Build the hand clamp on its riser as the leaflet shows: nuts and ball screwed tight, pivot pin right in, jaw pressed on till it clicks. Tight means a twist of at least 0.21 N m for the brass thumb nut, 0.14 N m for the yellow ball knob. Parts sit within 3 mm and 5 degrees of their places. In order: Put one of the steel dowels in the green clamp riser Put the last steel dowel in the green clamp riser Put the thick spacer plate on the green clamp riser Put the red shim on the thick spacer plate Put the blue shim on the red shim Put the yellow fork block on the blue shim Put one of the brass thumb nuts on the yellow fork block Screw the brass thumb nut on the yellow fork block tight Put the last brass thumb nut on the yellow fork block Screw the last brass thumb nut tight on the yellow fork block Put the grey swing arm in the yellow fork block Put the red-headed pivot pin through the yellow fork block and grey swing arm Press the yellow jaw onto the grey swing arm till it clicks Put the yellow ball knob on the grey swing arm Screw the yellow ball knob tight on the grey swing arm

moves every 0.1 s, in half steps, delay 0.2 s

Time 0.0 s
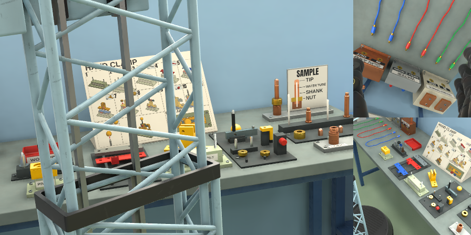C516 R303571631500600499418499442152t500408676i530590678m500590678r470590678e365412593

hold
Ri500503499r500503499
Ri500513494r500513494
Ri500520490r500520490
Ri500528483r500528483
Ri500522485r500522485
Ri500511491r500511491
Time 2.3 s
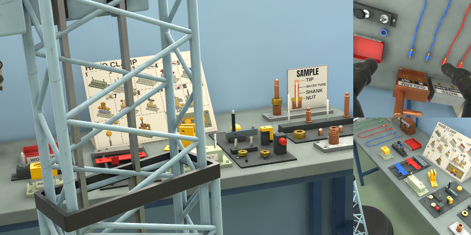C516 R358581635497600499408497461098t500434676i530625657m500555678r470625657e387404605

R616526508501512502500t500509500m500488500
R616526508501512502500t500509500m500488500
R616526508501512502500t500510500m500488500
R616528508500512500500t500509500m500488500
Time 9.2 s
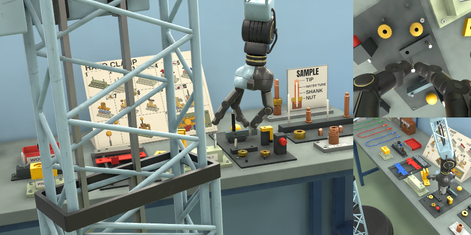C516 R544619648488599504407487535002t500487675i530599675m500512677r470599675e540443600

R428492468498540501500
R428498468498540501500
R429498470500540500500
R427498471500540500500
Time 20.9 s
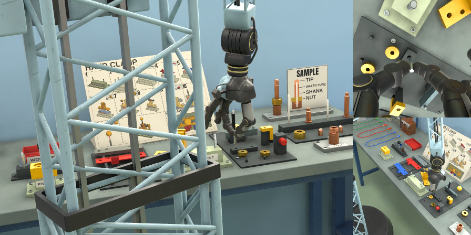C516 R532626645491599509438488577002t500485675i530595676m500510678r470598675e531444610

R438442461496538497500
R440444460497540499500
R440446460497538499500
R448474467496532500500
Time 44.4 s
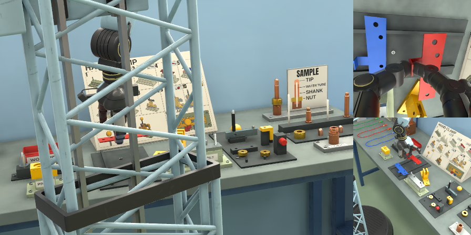C516 R452618631494597522477477595000t500488675i530601674m500507676r470595676e494442635

R604492466e598490438
R604494464e594492433
R602492465502502499500e591490428
R604492464502504499500e585484426
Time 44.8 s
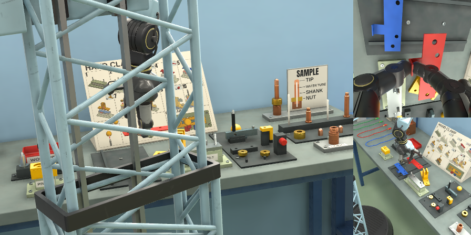C516 R473615624494597523479476595000t500488675i530601674m500507676r470595676e514439623

R602494465503504501500
R587504471503502501500
R567514477502502499500
R536514487
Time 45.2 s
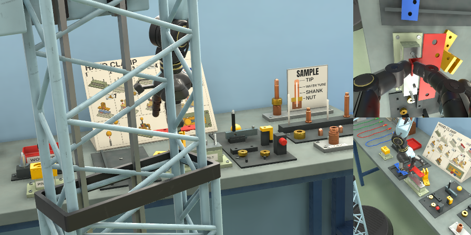C516 R496614617494597525481474595000t500488675i530601674m500507676r470595676e530437608

hold
hold
hold
R498504501
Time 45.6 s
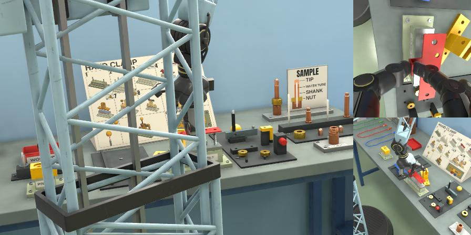C516 R500616615495597525481474595000t500488675i530601674m500507676r470595676e534439605

R498510501
R498508501
hold
hold
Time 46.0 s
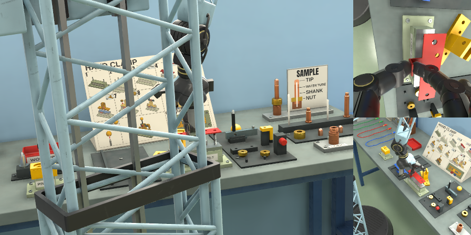C516 R500618615495597525481474595000t500488675i530601674m500507676r470595676e534440606

R499506498
R497512499500498500500
R497512499
hold
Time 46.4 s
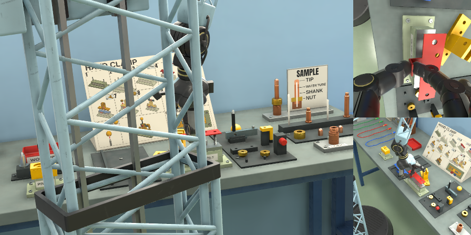C516 R500619615495597525481474595000t500488675i530601674m500507676r470595676e534442606

hold
hold
R500516500
R500532500t500520490m500472484
R500540500t500507497m500490495
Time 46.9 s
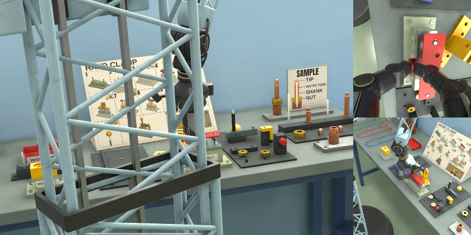C516 R500620615495597525481475595000t500488675i530601674m500507676r470595676e534443607

R500532500t500499500m500500501
R499518498m500500499
Rt500499500m500500499e512510489
Rt500499500e510500490
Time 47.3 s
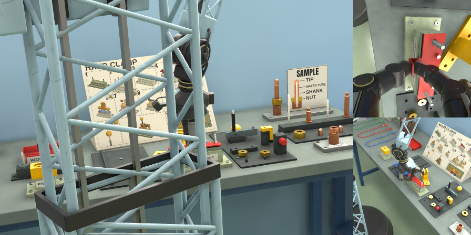C516 R500627615495597525481475595000t500486675i530601674m500509678r470595676e535450609

Rt500497500m500501500
Rt500492500i500508495m500508500r500510495
Rt500491500i500514491m500512500r500519489
Rt500494501i500514491m500509501r500520488
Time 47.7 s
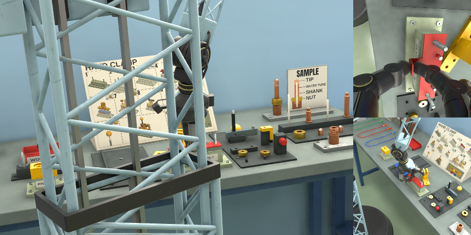C516 R500627615495597525481474595006t500483675i530602674m500512677r470597675e536451607

Ri500514490r500518488
R500484500i500511491m500502501r500512491
R500454500t500499500i500508493r500508494
R490432499
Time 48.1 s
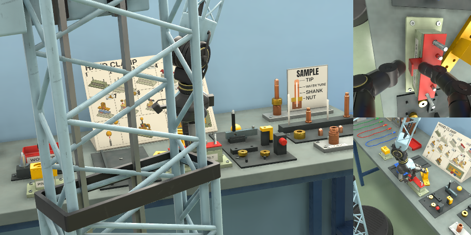C516 R500627615495597525481474595021t500477676i530618663m500521678r470618662e536450607

R471428493500502500500i500505496r500502498
R447454490498502501500
R423496485496502500500r500501499
R405530481493502499500r500503497
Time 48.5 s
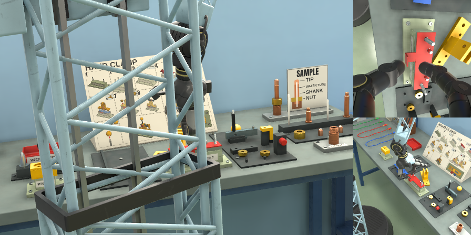C516 R497615614495597525481474595022t500476676i530623659m500521678r470623658e531437607

R398542480493502499500r500503497e439568581
R398542480493502499500r500504496e438572575
R399540477493502499500
R410540481r500503497
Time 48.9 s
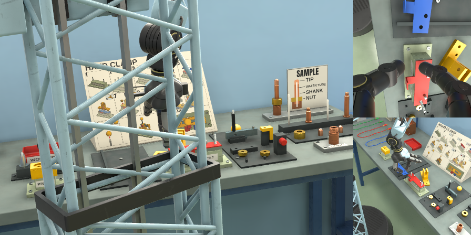C516 R478620611495598521483478596022t500476676i530625657m500521678r470621660e519449622

R431540485497500499500r500503497
R459534491497500499500
R482518496r500503497
R495506498
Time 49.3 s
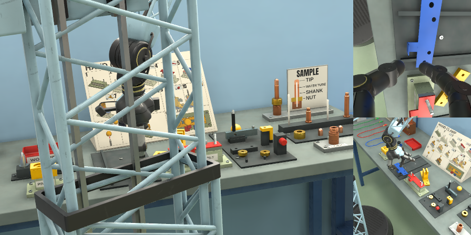C516 R462628607496598518483481597022t500476676i530625657m500521678r470620661e508462633

Rr500503497
Rr500503497
R500502500r500503497
R498516501r500503497e508520498
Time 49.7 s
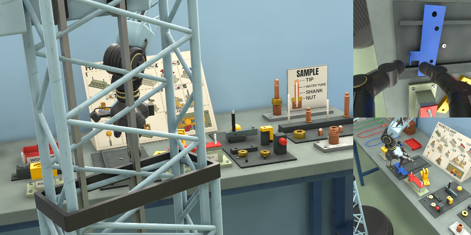C516 R461630607496598518483482597022t500476676i530625657m500521678r470618663e508463633

R498534501
R500542500
R498538501
R498524501
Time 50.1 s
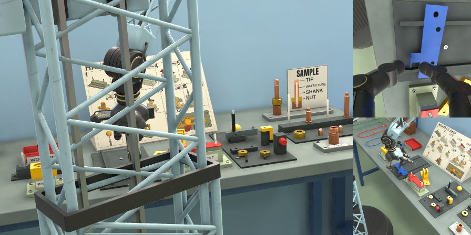C516 R460635607496598518483482597022t500476676i530625657m500521678r470616665e508469633

hold
hold
Rt500501500m500499500r500509492
Rt500505500m500495500
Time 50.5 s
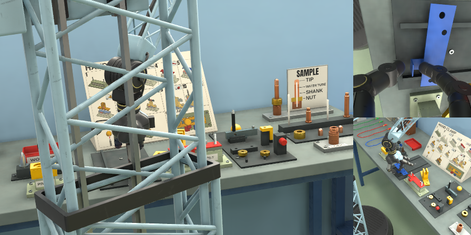C516 R460638607496598518483482597022t500476676i530625657m500521678r470616665e508472634

hold
Rt500505500m500495500
Rt500505500m500495500
Rt500505500m500495500
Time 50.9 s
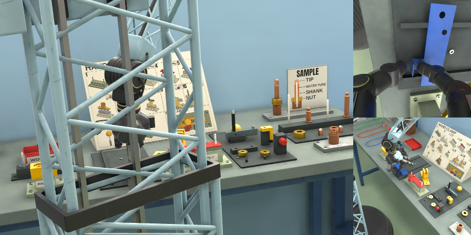C516 R460638607496598518483482597013t500481676i530625657m500517678r470620661e508472634

Rt500505500m500495500
Rt500505500m500495500
Rt500505500m500495500
Rt500505500m500495500
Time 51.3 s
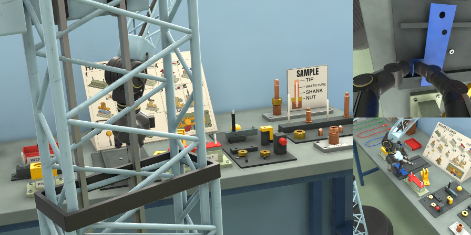C516 R460638607496598518483482597002t500486676i530625657m500511678r470620661e508472634

Rt500503498i500499501m500493497r500504496
Rt500513493i500496504m500477488r500501499
Rt500523487i500493506m500464477r500498502
Rt500526485i500491507m500460473r500495504
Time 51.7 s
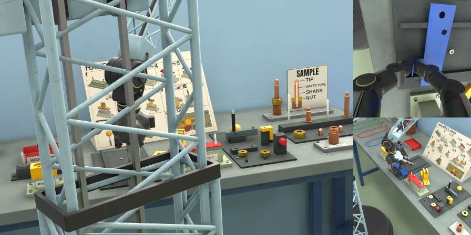C516 R460638607496598518483482597000t500488675i530624658m500508678r470619662e508472634

Rt500526485i500490508r500494505
R500492500i500494505r500493505
R500484500i500497502r500494504
R500474500i500498501
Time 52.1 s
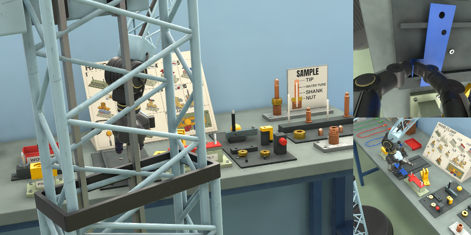C516 R460638607496598518483482597000t500490675i530611668m500508677r470612667e508471634

R499470498i500498501
R500478500i500496502r500502498
Ri500495503
R500498500i500495503
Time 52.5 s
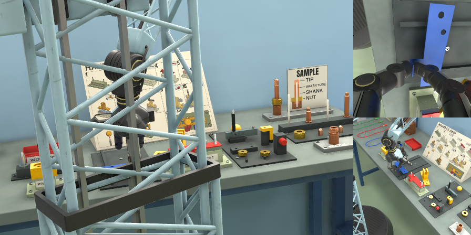C516 R460633607496598518483482597000t500490674i530607670m500508677r470604673e508466634

Rt500525486i500495503
hold
R502484499
R504456500e508452489
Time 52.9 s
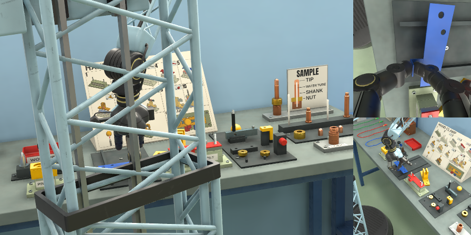C516 R460633607496598518483482597000t500490674i530601674m500508677r470602674e507466634

R517428502e514418476
R539418509
R562426514501498502500
R583446519503498501500
